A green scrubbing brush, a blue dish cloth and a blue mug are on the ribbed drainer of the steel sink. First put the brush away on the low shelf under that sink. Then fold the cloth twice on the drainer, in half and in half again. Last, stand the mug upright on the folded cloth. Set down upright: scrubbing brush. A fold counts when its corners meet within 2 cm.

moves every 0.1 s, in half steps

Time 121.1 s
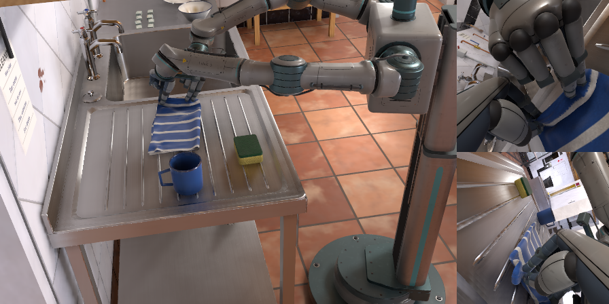C536 R451697599458586472520478404000t513540623i524549619m505551625r492528564l483531556e541639660 L429698599469595501508503400000t514462623i524450620m507448625r492472565l483469557e521653543

R500458486504504502500 L502454486500502502500
R500460480504504500500 L500456480
R498460474506506500500 L498458476
R498460472506506502500 L498458472502502500500
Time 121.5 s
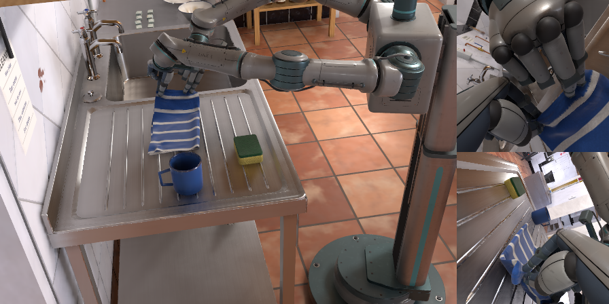C536 R451688595457587476516482403000t513540623i524549619m505551625r492528564l483531556e543633656 L429689595469595501507503400000t514462623i524450620m507448625r492472564l483469557e522648541

R500460470506506502500 L500458470
R498460470506506500500 L499460468500502500500
R498466472506506500500 L500464472
R498476482504504502500 L500476482500502500500
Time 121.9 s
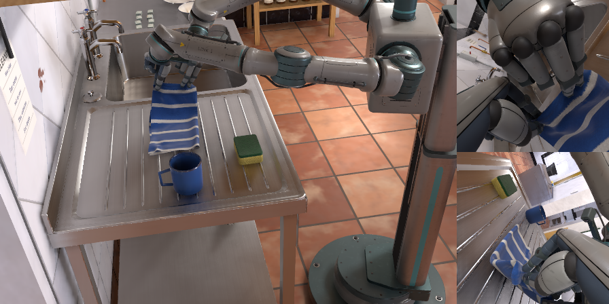C536 R450679589455588482512486402000t513540623i524549619m505551625r492528564l483531556e544628651 L429680589468595502505504400000t514462623i524450620m507448625r492472564l483469557e522645539

R500486490502502500500 L498486490
R500494496 L500494498
R500500498500500500500
hold
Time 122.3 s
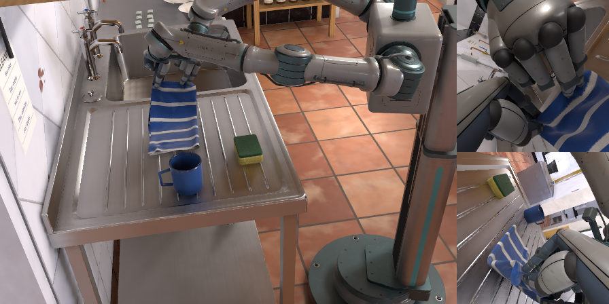C536 R450678588455588484511487401000t513540623i524549619m505551625r492528564l483531556e545627649 L429678588468595502505504400000t514462623i524450620m507448625r492472564l483469557e523645539

R500500500
hold
hold
R500500502
hold
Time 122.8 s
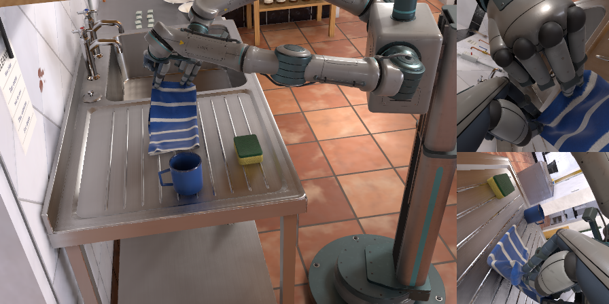C536 R450678588455588484511487401000t513540623i524549619m505551625r492528564l483531556e545627649 L429678588468595502505504400000t514462623i524450620m507448625r492472564l483469557e523645539

hold
R502500492 L500500492
R502502482498500502500 L500502480
R499504464496498506500 L499504462498498500500
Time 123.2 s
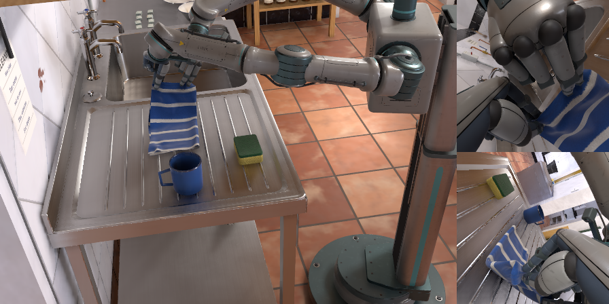C536 R450678586454587483511487402000t513540623i524549619m505551625r492528564l483531556e545627649 L428678586468595502505504400000t514462623i524450620m507448625r492472564l483469557e523645538

R499508450494498506500 L499508450
R501516440492498508500 L499514438498498500500
R501520436492496508500 L499520432496498498500
R501528438492496508500 L499526434
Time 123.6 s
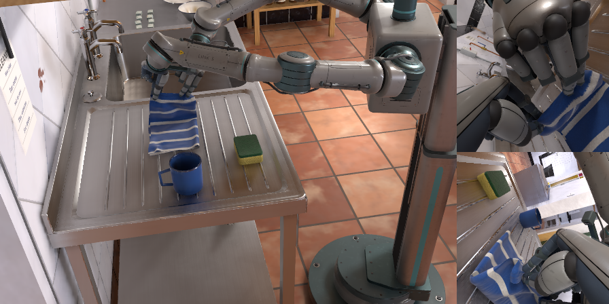C536 R450681574450584478514483403000t513540623i524549619m505551625r492528564l483531556e543630645 L428681573469595500507502400000t514462623i524450620m507448625r492472564l483469557e524645529

R499534442492498508500 L499534440496500498500
R499538448494498508500 L499538446496498498500e506522470
R499538450494498506500 L499538450
R501540456494498506500 L499540454
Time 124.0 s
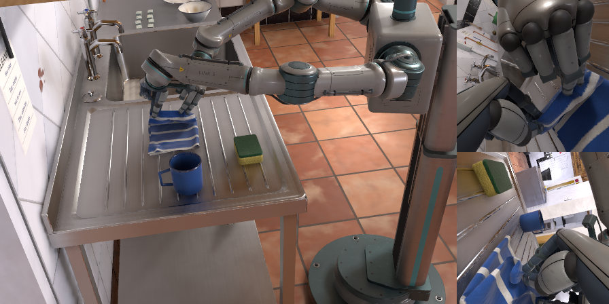C536 R450688562446580473517479404000t513540623i524549619m505551625r492528564l483531556e541636640 L428689560470595497508500400000t514462623i524450620m507448625r492472564l483469557e525649522

R501542462494498506500 L499540460498500500500
R500536470 L500536470
R500532476498498504500 L502530478498498498500
R500524484 L502522482
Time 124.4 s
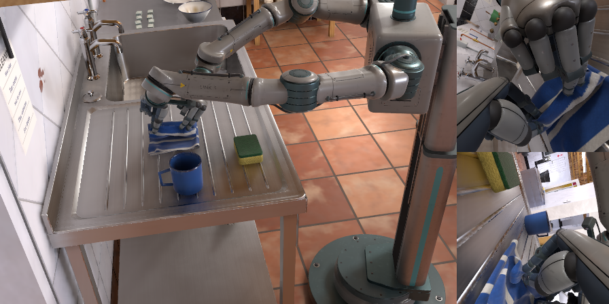C536 R450696554444577470519477405000t513540623i524549619m505551625r492528564l483531556e539643636 L429697553470595496508498400000t514462623i524450620m507448625r492472564l483469557e525652519

R500514490498500502500 L500512488
L500506496
L500502500
hold
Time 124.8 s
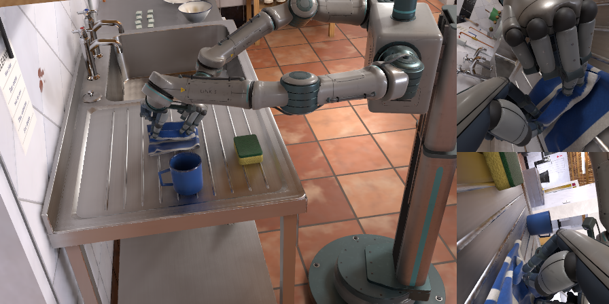C536 R450698553443577469519476405000t513540623i524549619m505551625r492528564l483531556e539645636 L429699552471595496509498400000t514462623i524450620m507448625r492472564l483469557e526653519

R500500500
hold
hold
hold
L500498502
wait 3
R500500498t503517493i499497499m500490495r500500501l500500502 L500500498t505467482i496511495m497518489r499499500l500500502
